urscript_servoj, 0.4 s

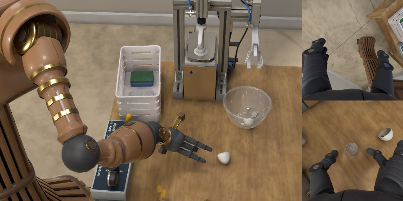R joints -40 63 110 -151 22 -64, 417 -459 848, 65 9 -75, 19 -98 4, 74, tips 0 -47 145, 23 103 129, 0 45 146, -23 100 131. L joints -10 141 120 133 -58 112, 435 370 1225, 0 0 -100, 0 -100 0, 126, tips 0 76 145, 23 -74 147, 0 -74 147, -23 -74 147. Torso joints 842. Camera -341 -1359 2197, 41 59 -69, 79 -61 -5
servoj([-0.7061, 1.0973, 1.9137, -2.6389, 0.3755, -1.1092]) # right
rq_move(105) # right
set_thumb([0.000, -0.047, 0.145]) # right
set_index([0.023, 0.103, 0.129]) # right
set_middle([0.000, 0.045, 0.146]) # right
set_ring([-0.023, 0.100, 0.131]) # right
servoj([-0.1746, 2.4603, 2.1022, 2.3159, -1.0045, 1.9591]) # left
rq_move(0) # left
set_thumb([0.000, 0.076, 0.145]) # left
set_index([0.023, -0.074, 0.147]) # left
set_middle([0.000, -0.074, 0.147]) # left
set_ring([-0.023, -0.074, 0.147]) # left
set_torso([0.842])

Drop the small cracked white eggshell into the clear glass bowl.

servoj([-0.6946, 1.0737, 1.9020, -2.6268, 0.3770, -1.1583]) # right
set_thumb([0.000, -0.047, 0.144]) # right
set_index([0.023, 0.103, 0.128]) # right
set_ring([-0.023, 0.103, 0.128]) # right
